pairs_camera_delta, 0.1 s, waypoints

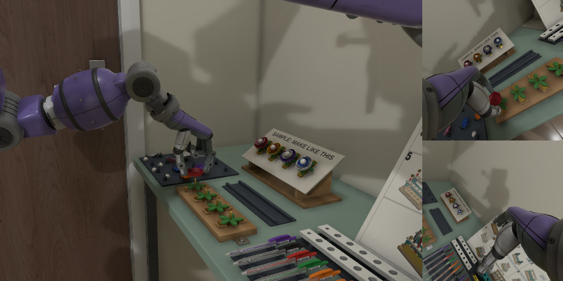R 193 -156 441, -1 96 27, 65 -20 73, 96, tips 15 -12 123, 21 106 124, 4 106 125, -13 107 122. L -35 62 814, -1 96 27, -91 11 -41, 22, tips 15 -22 124, 15 -72 126, 7 -44 72, -10 -40 64. Base. Camera 339, 1 -96 -27

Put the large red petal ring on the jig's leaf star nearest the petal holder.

R: position x=+0 y=+0 z=-1 rotation rx=+0.0 ry=-0.2 rz=+0.0 thumb thumb_x=+0 thumb_y=+0 thumb_z=+0 | L: position x=+0 y=+3 z=+1 rotation rx=-0.1 ry=+0.0 rz=+0.1 grip=-2 thumb thumb_x=+0 thumb_y=-1 thumb_z=+0 index index_x=+0 index_y=+2 index_z=+0 middle middle_x=+0 middle_y=+0 middle_z=+1 ring ring_x=+0 ring_y=+0 ring_z=+1 | base forward=-1 left=+1 turn_left=+0.0
